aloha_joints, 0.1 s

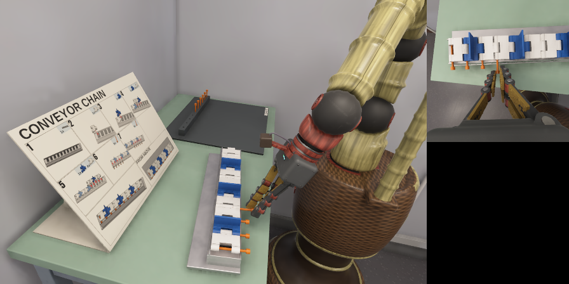R joints -66 -7 41 97 -29 39 -106, 322 462 57, 36 9 -93, 23 -97 0, 8. Torso joints 103. Camera 310 915 485, 24 -83 -51, -95 -32 6
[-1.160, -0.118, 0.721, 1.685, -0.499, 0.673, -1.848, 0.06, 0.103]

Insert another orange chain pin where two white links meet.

[-1.152, -0.111, 0.719, 1.678, -0.499, 0.671, -1.857, 0.00, 0.103]
